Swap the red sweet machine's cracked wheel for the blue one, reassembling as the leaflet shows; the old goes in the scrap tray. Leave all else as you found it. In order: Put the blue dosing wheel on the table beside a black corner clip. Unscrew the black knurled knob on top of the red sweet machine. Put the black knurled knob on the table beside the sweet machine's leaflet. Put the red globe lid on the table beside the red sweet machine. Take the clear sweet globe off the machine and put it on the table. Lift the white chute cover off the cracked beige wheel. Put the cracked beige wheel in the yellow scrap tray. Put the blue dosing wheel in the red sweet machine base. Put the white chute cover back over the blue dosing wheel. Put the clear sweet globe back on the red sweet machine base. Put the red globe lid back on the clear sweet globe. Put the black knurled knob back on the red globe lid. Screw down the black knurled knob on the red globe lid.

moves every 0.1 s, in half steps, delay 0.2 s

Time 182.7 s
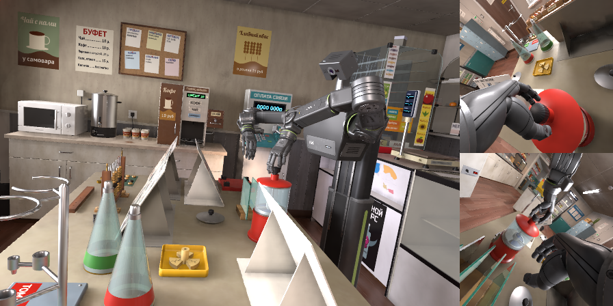C510 R529561583500598478513479403030t513518604i518561606m504560605r490561602l477562592e533522688 L549561531506599513545485588047t513491604i521431606m505431605r492467555l482467550e602482494

L507496497508382498500e464436588
L505496497507394501500e474462563
L504496500505422502500
L504498500503456501500
L504498498
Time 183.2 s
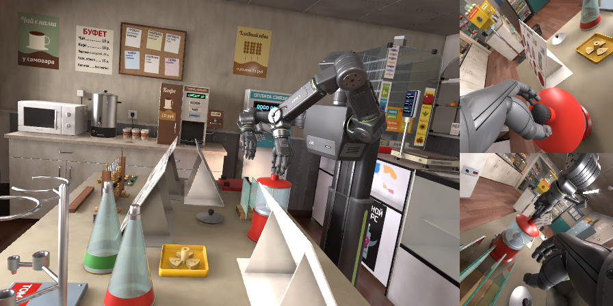C510 R529561583500598478513479403030t513518604i518561606m504560605r490561602l477562592e533522688 L549561531492598519466480592047t513491604i521431606m505431605r492467555l482467550e595468510

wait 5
L504500498
hold
hold
hold
Lt500494500i499506499m500505500
Lt500489500i499511499m500511500
